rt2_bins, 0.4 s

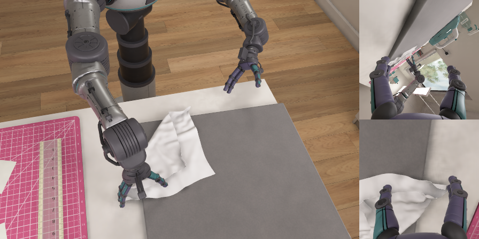R 404 -496 886, 20 -8 -98, -58 -81 -5, 83, tips 0 -50 96, 8 49 97, -8 49 97. L 466 -133 921, 23 -93 -29, 74 -3 67, 83, tips 0 50 95, 8 -49 96, -8 -49 96. Camera 583 -679 1510, -28 51 -82, 85 52 3

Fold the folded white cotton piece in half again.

0 119 123 132 128 126 126 42 128 136 128 128 120 128 128 120 128 128 128 128 128 128 128 0 128 128 128 128 128 128 128 128 128
